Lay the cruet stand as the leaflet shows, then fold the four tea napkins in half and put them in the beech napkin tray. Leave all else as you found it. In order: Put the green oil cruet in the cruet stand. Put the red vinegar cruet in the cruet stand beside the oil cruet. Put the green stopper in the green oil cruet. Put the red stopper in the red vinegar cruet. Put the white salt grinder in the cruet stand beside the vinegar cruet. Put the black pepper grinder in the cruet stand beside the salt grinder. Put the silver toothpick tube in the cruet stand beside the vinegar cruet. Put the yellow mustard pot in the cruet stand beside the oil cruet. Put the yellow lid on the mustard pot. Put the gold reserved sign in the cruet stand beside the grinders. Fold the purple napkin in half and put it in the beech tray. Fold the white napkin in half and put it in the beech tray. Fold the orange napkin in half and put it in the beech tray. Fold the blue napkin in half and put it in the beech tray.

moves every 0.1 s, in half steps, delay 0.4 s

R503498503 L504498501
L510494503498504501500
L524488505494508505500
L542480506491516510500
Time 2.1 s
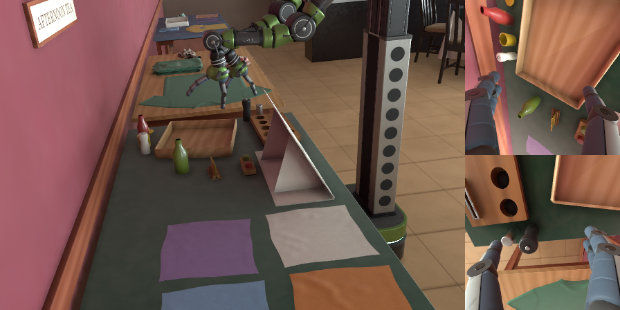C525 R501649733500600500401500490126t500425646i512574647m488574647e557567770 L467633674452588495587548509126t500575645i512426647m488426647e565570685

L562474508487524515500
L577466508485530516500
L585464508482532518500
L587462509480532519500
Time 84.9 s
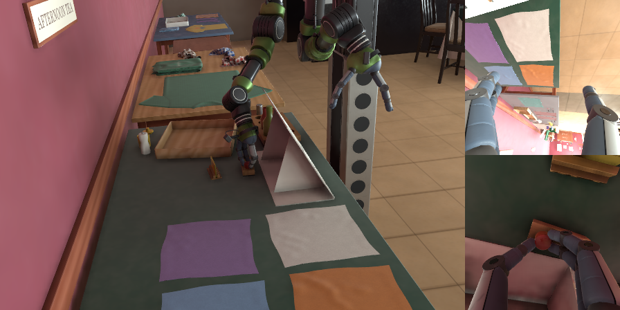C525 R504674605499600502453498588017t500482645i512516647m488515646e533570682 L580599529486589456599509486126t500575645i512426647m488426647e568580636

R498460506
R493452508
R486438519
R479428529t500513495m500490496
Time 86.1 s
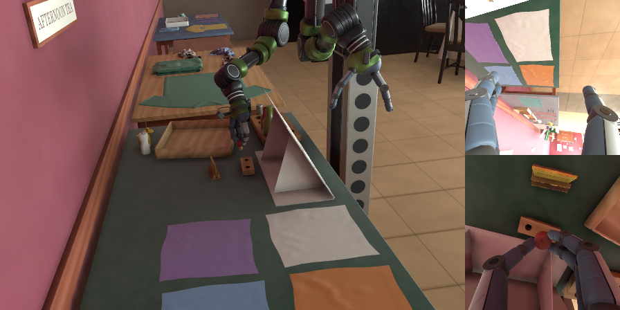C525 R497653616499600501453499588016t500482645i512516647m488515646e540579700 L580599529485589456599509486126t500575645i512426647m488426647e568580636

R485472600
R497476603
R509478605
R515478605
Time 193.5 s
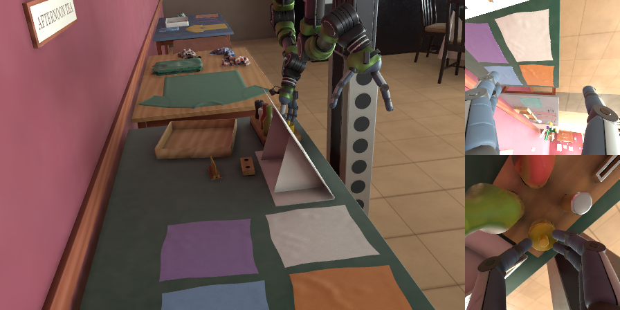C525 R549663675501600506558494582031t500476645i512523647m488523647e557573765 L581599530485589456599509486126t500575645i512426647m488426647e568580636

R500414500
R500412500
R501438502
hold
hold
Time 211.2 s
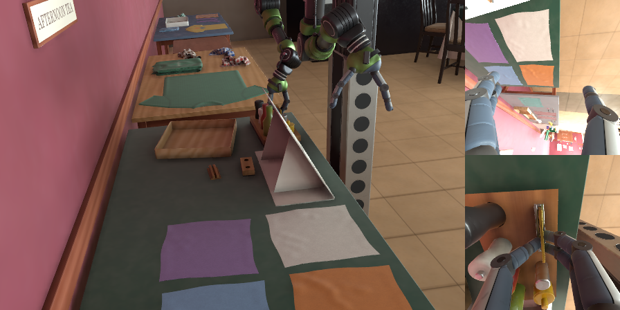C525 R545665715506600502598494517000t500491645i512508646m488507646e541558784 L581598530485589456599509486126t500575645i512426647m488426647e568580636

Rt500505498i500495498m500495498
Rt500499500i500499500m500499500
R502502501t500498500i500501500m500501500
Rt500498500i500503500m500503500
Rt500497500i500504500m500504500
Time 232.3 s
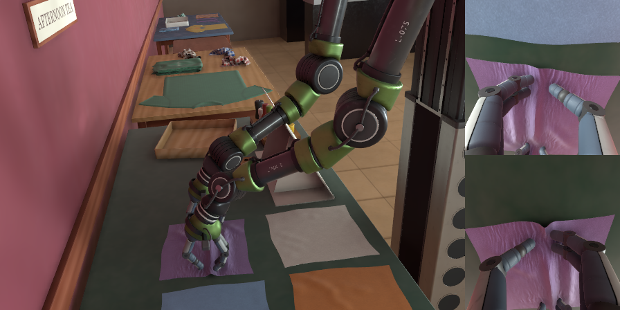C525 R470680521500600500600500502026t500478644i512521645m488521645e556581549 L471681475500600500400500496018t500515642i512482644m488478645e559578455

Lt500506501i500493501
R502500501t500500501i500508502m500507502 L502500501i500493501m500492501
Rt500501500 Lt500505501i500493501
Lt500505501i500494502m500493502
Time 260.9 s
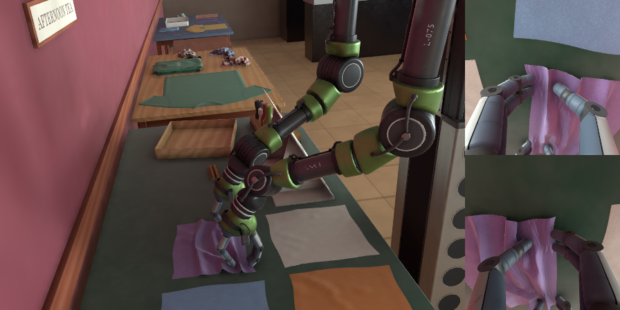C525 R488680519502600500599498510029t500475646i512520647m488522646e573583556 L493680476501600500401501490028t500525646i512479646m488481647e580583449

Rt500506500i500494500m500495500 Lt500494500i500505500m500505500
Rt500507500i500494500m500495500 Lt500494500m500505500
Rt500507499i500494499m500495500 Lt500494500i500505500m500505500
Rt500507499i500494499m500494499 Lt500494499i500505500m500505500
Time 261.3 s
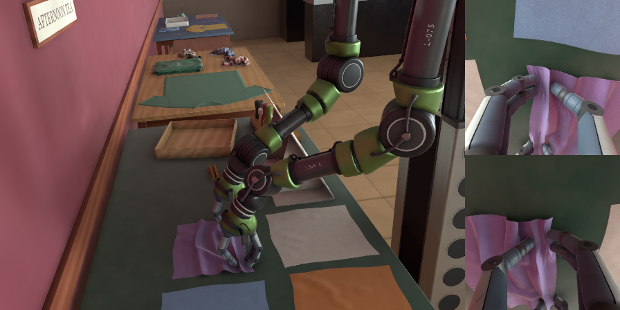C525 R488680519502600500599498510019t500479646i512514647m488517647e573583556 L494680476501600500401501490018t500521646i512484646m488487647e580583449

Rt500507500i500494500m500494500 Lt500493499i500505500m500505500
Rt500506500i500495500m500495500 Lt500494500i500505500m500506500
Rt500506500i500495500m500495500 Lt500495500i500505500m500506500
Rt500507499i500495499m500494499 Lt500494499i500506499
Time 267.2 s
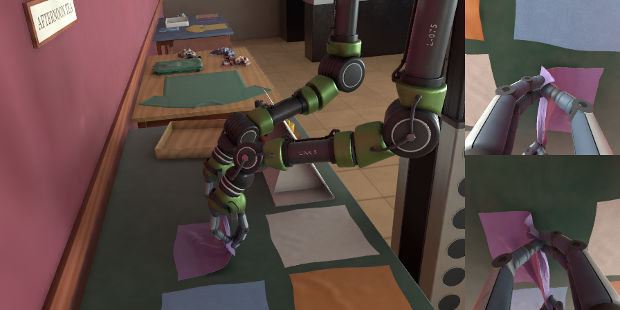C525 R481661519502600500599498510000t500493645i512503647m488504646e573583556 L487661476502600500401502490000t500508645i512495646m488498647e581583449

R490468499 L490468499
R494480500 L496480501
R498490499
hold
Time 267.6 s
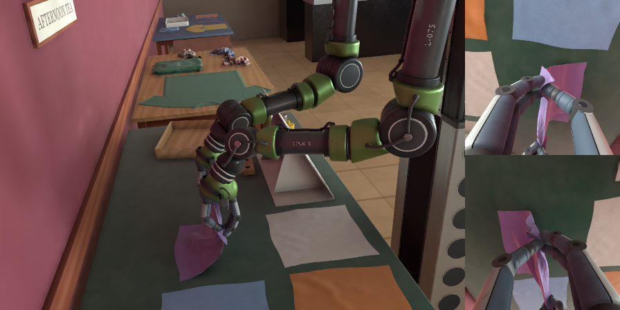C525 R478653518502600500599498510000t500493645i512503647m488504646e572583555 L483653475502600500401502490000t500508645i512495646m488498647e580583449

hold
hold
hold
hold
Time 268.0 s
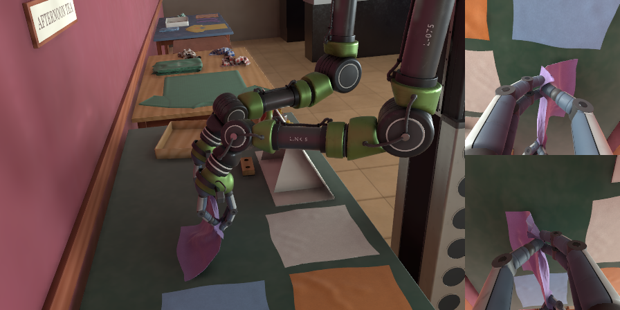C525 R476649518502600500599498510000t500493645i512503647m488504646e571583555 L481649475502600500401502490000t500508645i512495646m488498647e579583449

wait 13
R510504501 L511504499
R520510502 L520510502
R532520503 L532520503
R541528504 L541528504
R544534505 L545536503
R546540505 L545540503
R544544505 L545544503
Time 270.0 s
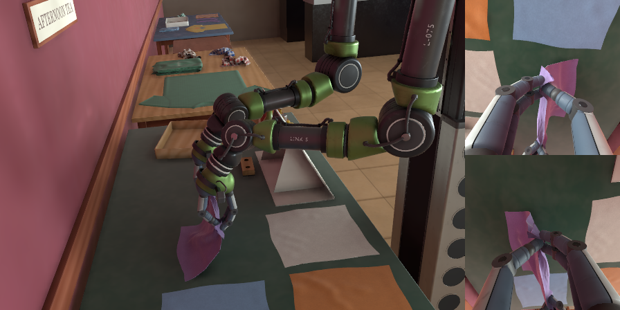C525 R477650518502600500599498510000t500493645i512503647m488504646e573583556 L483650475502600500401502490000t500508645i512495646m488498647e581583449

R543546504 L543544504
R541546504 L543548504
R541548504 L541548504
R539548503 L538548505
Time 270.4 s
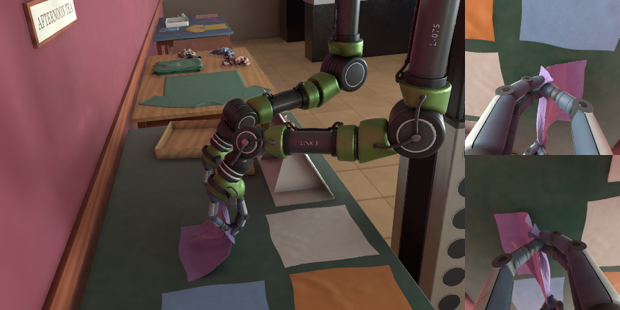C525 R484656519502600500599498510000t500493645i512503647m488504646e577583558 L490656476502600500401502490000t500508645i512495646m488498647e586583447

R536548504 L537548503
R532546503 L532546503
R529544502 L529544502
R525540501 L522538502
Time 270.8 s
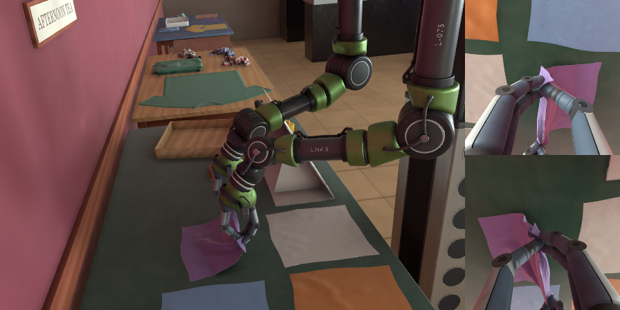C525 R490662519502600500599498510000t500493645i512503647m488504646e580583559 L495662477502600500401502490000t500508645i512495646m488498647e588583446

R520534502 L518534501
R514524502 L514524502
R510514503 L510516501
R506508502
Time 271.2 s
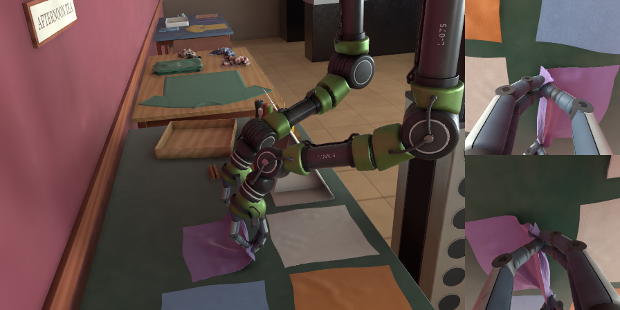C525 R495670520502600500599498510000t500493645i512503647m488504646e582583560 L500670477502600500401502490000t500508645i512495646m488498647e590583445

hold
hold
hold
R500498500
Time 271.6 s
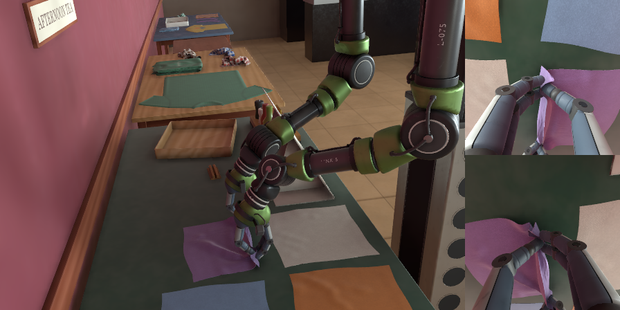C525 R497675520502600500599498510000t500493645i512503647m488504646e582583561 L503675477502600500401502490000t500508645i512495646m488498647e590583445

hold
hold
hold
hold
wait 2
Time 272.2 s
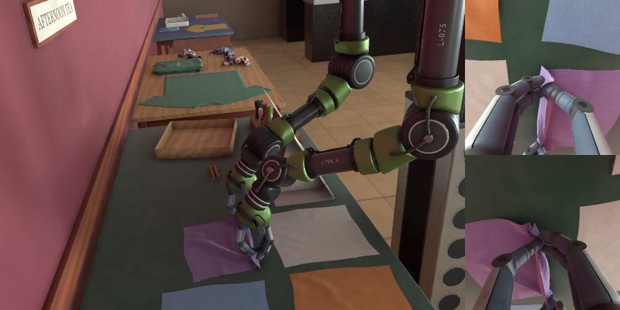C525 R497675520502600500599498510000t500493645i512503647m488504646e582583561 L503675477502600500401502490000t500508645i512495646m488498647e590583445

hold
Rt500519489i500484491m500487493 Lt500481489i500514493m500515491
Rt500499497i500504497m500505498 Lt500500497i500496498m500496497
Rt500481501i500517500m500522501 Lt500519500i500479500m500476500
Rt500479501i500523500m500523501 Lt500525501i500477501m500479500
Rt500477502i500525501m500523502 Lt500523502i500477502m500476501
Rt500488500i500515500m500512500 Lt500511501i500488501m500487500
Rt500495500 Li500495500m500493500
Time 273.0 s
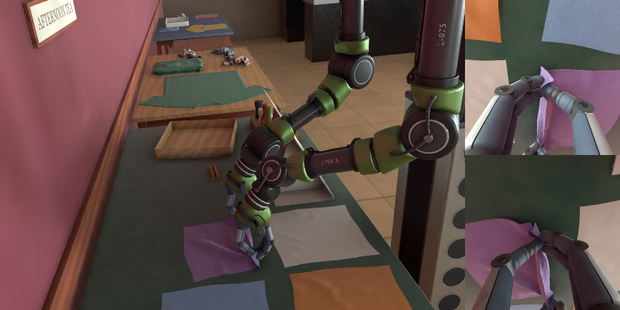C525 R497675520502600500599498510000t500492643i512505646m488506645e582583561 L503675477502600500401502490000t500508643i512493645m488495645e590583445

Rt500498500m500502500 Li500498500m500497500
R502494499t500491500i500509500m500509500 L502496501t500509500i500490500m500490500
R502488499t500490500i500510500m500510500 L502490501t500509500m500490500
R502480499 L502480501
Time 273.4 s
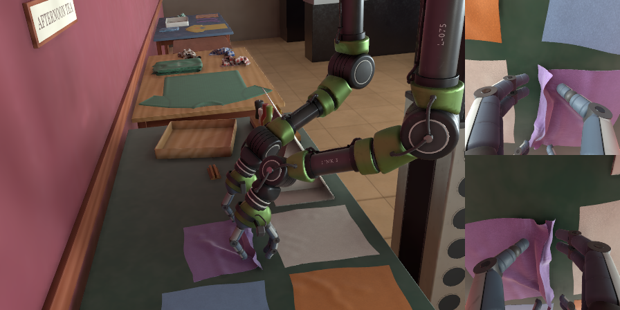C525 R497675520502600500599498510045t500468645i512530646m488530646e582583561 L503675477502600500401502490045t500532645i512470647m488470646e590583445

R502472501 L502470501
R500464500 L500464500
R496458501 L496458499
R486456498 L486456498
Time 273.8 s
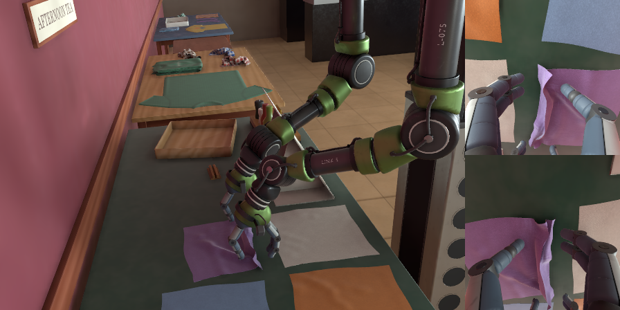C525 R497674520502600500599498510060t500461645i512538646m488538646e582583561 L503674477502600500401502490061t500540645i512462647m488462647e590583445

R476456497 L476456497
R463462497 L462462495
R451468496 L451468496
R445480494 L445480494
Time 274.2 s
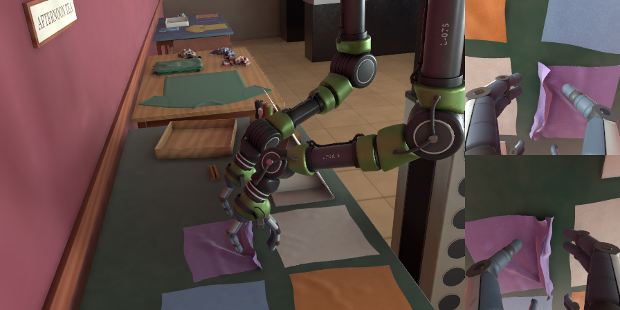C525 R497669520502600500599498510064t500459645i512540646m488540646e583582562 L502669477502600500401502490064t500541645i512460647m488460646e592583444

R443488494 L443488494
R449494495 L450496494
R457496496 L459496496
R473498498 L474498496
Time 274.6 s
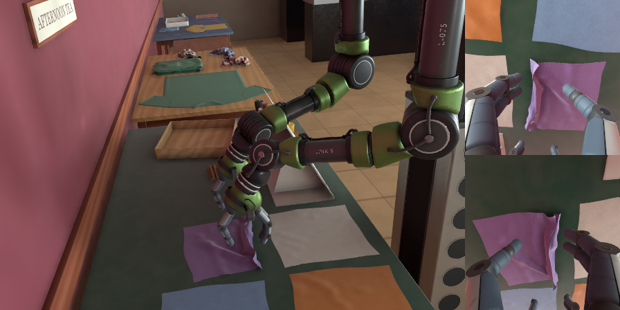C525 R491663520502600500599498510065t500459645i512540646m488540646e581583560 L496663477502600500401502490064t500541645i512460647m488460646e590583446

hold
hold
hold
R500516500500496500500t500502500i500498500m500498500 L504516501500498500500t500498500i500502500m500502500
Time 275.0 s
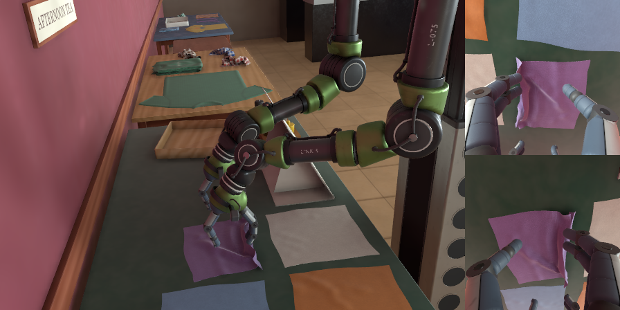C525 R482662519502600500599498510065t500459645i512540646m488540646e574583556 L487662476502600500401502490064t500541645i512460647m488460646e582583449

R498534501500494500500t500503500 L506534502500494500500t500497500
R497550503500490500500t500512499i500491499m500491499 L508550502500490500500t500488498i500509499m500509499
R497554503499490502500t500502500i500498500m500498500 L508554500502490501500t500497500i500503500m500503500
R497556503499488502500t500512498i500490499m500490499 L508556500502490501500t500487498i500511499m500511499
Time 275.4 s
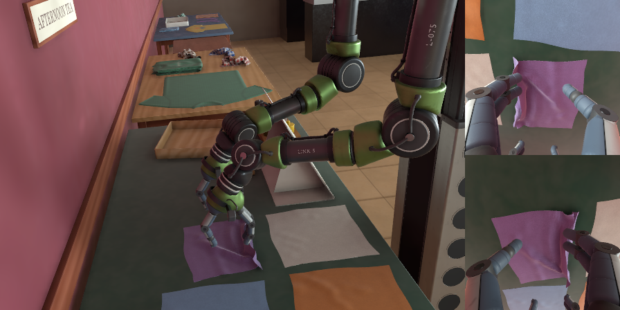C525 R481663519502600500599498510064t500459645i512540646m488540646e573583556 L487663476502600500401502489064t500541645i512460647m488460646e581583449

R499552504499490502500t500497501i500501501m500501501 L510554501501490502500t500503501i500499501m500499501
R505546504500492500500t500497501 L514546502499492502500
R513536504 L518536501i500496500
R518528501 L520528502500498500500m500498500
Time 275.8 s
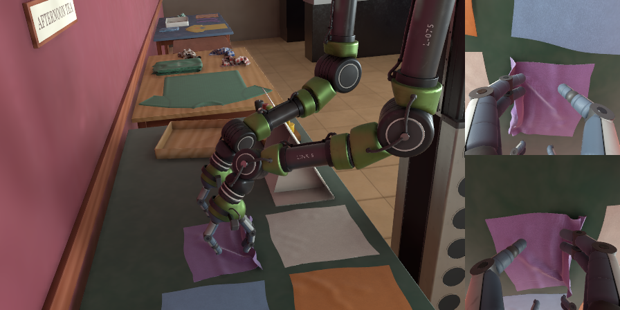C525 R481670519502600500599498515053t500465645i512535646m488535646e571583555 L488670476502600500401502485051t500534645i512465646m488465646e580583450

R518522501 L518522501
R515518500 L515516500
R508512500 L508512500
hold
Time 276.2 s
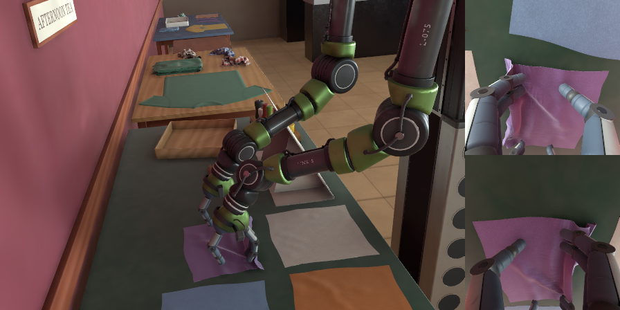C525 R482678520502600501598498519055t500464646i512535647m488535647e568583554 L490678476502600500402502481054t500536645i512465647m488465647e578582450

hold
R502502501
hold
Lt500501500
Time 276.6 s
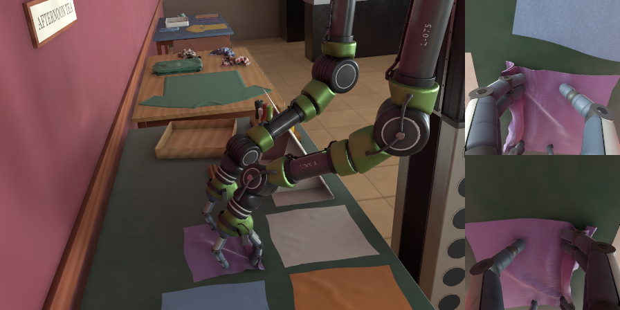C525 R483680520502600501598498519055t500464645i512535647m488535647e569583554 L491680476502600500402502481054t500536645i512465646m488465647e578582450

hold
Rt500505500i500495500m500495500 Lt500495500i500505500m500505500
hold
Ri500495500m500495500 Lm500505500
Rt500505500i500494500m500495500 Lt500495500i500505500m500505500
Rt500505500i500494500m500494500 Lt500495500i500505500m500505500
Rt500505500i500494500m500494500 Lt500495500i500505500m500505500
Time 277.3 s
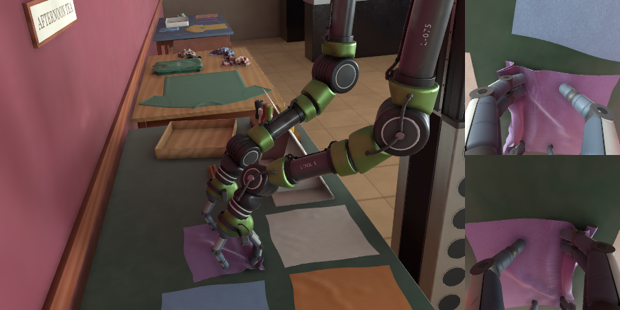C525 R483680520501600500598499519050t500465645i512533647m488533647e569583554 L491680476501600500402501481050t500535645i512468646m488468647e578582450

Rt500505500i500494500m500494500 Lt500495500i500505500m500505500
Rt500505500i500494500m500494500 Lt500495500i500505500m500505500
Rt500505500i500494500m500494500 Lt500495500i500505500m500505500
Rt500506500i500494500m500494500 Lt500494500i500505500m500505500
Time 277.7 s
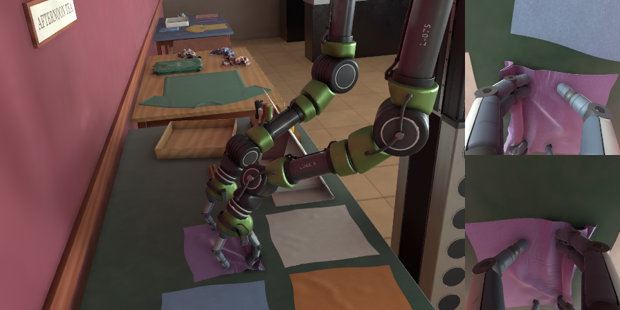C525 R483680520501600500598499519043t500468646i512528647m488527647e569583554 L491680476501600500402501481042t500532646i512473646m488472647e578582450

Ri500494500m500494500 Li500505500m500505500
Rt500506500i500494500m500494500 Lt500494500i500505500m500505500
Rt500501500i500494500m500494500 Lt500494500i500505500m500505500
Ri500494499m500494499 Lt500494499i500505500m500505500
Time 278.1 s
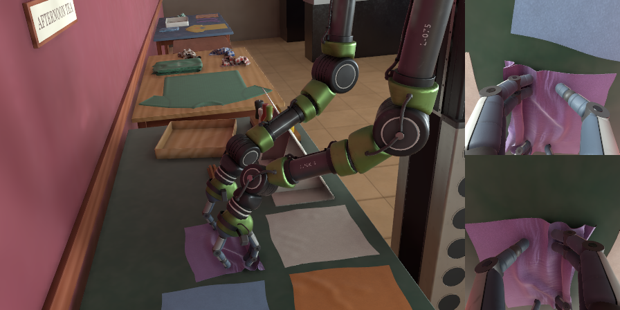C525 R483680520501600500598499519032t500471646i512520647m488520647e569583554 L491680476501600500402501481033t500529646i512479646m488479647e578582450

Rt500500499i500494499m500494499 Lt500493499i500505500m500506500
Ri500494500m500494500 Lt500493499i500505500m500506500
Ri500495500m500495500 Lt500495500i500506500m500506500
Rt500501500i500495500m500495500 Lt500495500m500506499
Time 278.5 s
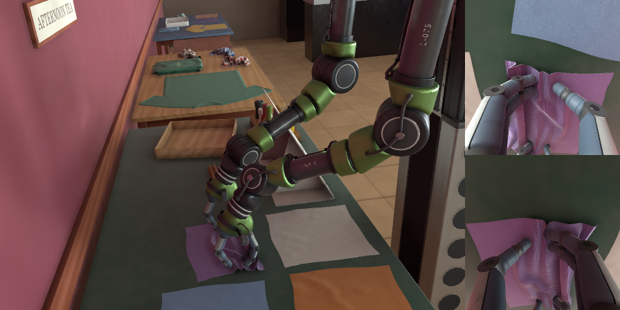C525 R483680520501600500598499519025t500472646i512514647m488514647e569583554 L491680476501600500402501481024t500524646i512483647m488484647e578582450

R502502501500500500500i500495500m500495500 Lt500495500i500506499m500502499
Ri500495500m500495500 Lt500495500i500506499
Ri500495500m500499500 Lt500495500i500506500
Rt500502499i500499499m500497499 Lt500495500i500501500
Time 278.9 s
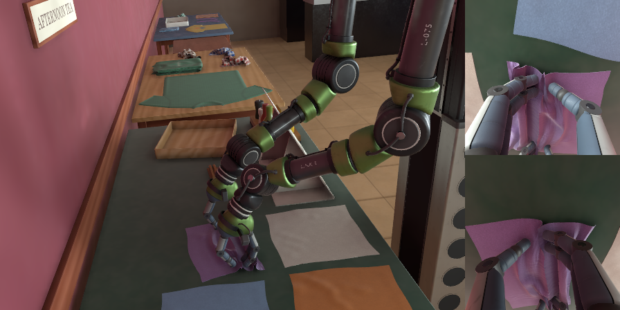C525 R483680520502600500598498519019t500472645i512508647m488509647e569583554 L492680476502600500402502481014t500518645i512486647m488487647e578582450

Rt500506499i500497498m500495498 Lt500495500
Rt500509498i500496497m500492497 Lt500495500
Lt500494500
Rt500505499i500497499 Lt500494499
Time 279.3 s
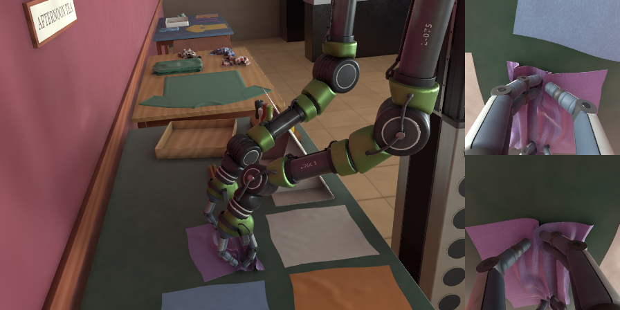C525 R483680520502600500598498519015t500473645i512502647m488508647e569583554 L492680476502600500402502481005t500511646i512489648m488489646e578582450

Rt500503499i500497500m500497499 Lt500498499i500503499
Rm500497499 Lt500495498i500507498m500504499
Rt500503500 Lt500492496i500509497m500507498
Ri500498499 Li500509497
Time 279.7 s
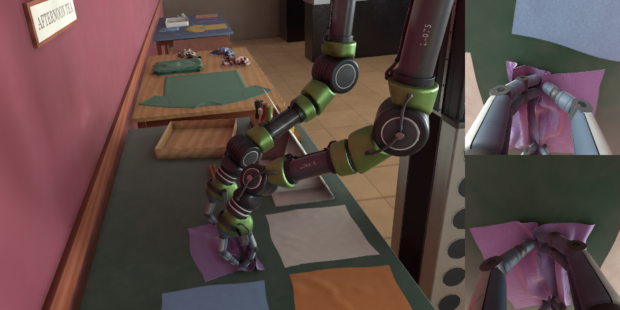C525 R483680520502600500598498519003t500480644i512499644m488501645e569583554 L491680476502600500402502481004t500508646i512487648m488487647e578582450

Ri500498499m500497499
Rt500503499i500497499
Rt500503499
hold
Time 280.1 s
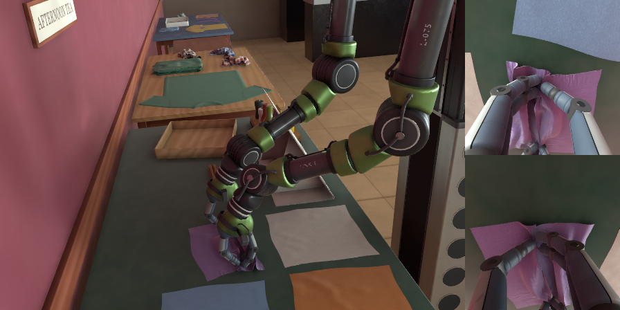C525 R483680520502600500598498519001t500481644i512498645m488500645e569583554 L492680476502600500402502481000t500506645i512489647m488489647e578582450

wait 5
Rt500508498i500495498m500493498 Lt500490495i500510496m500510496
Rt500512496i500492496m500491496 Lt500486493i500513495m500513495
Rm500490496 Lt500486493i500513494
Rt500512495i500492496
Li500513494m500511495
hold
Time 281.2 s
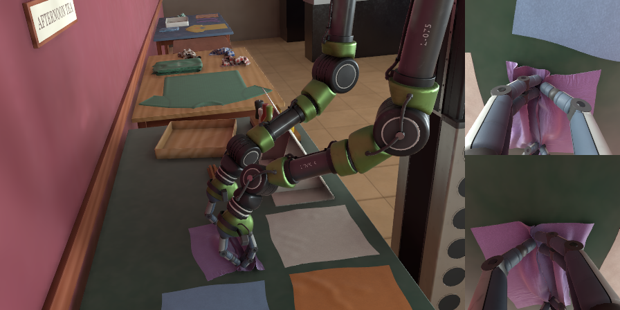C525 R483680520502600500598498519000t500482644i512497644m488499645e569583554 L491680476502600500402502481000t500504644i512490647m488489647e578582450

hold
R502498501 L502500499
R502494501m500491495 L502496499
R500488500 L502490499
R500484500 L502484499
R502476501 L502478501
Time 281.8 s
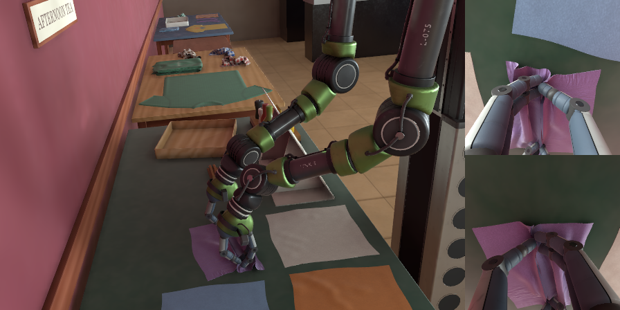C525 R483680520502600500598498519000t500482644i512496644m488498645e569583554 L491680476502600500402502481000t500502643i512491647m488491646e578582450

R502472501 L502472501
R502464501 L502464501
R500458500 L502458501
R502452501 L502452501
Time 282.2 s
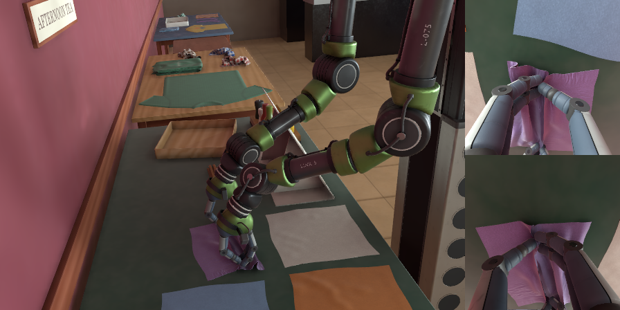C525 R483679520502600500598498519000t500482644i512496645m488498645e569583554 L491678476502600500402502481000t500502643i512491647m488491646e579583450

R502446501 L502446501
R502442501 L502442501
R502438501 L502440499
R502438501 L502438499
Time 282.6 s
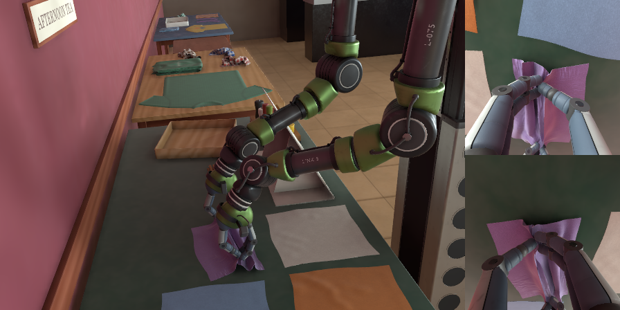C525 R483673520502600500598498519000t500482644i512496645m488498645e572583555 L491673476502600500402502481000t500502643i512491647m488491646e581583449

R502438501 L501436498
R502436501 L502436501
R500436500 L502438501
R502436501 L502438501
